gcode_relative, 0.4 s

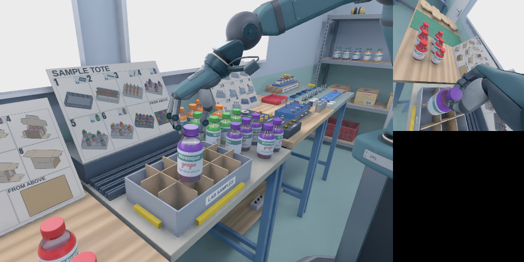R 670 -171 213, 0 0 -100, 96 -29 0, 28, tips 15 23 124, 21 66 126, 4 65 125. Base. Camera 888 293 412, -42 -83 -37, -90 44 3

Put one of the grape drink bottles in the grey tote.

G91 G1 X34.9 Y15.2 Z-9.4 A0.0 B0.5 C2.3 S13.1
